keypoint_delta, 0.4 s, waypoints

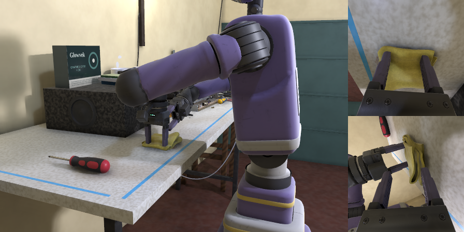R -18 240 984, -45 39 -80, 19 92 34, 46. L -50 274 874, 0 100 0, -89 0 45, 46. Camera 298, 0 22 98, 100 0 0

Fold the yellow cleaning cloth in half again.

R493492500516509492518514503 L500497499496499503504500499
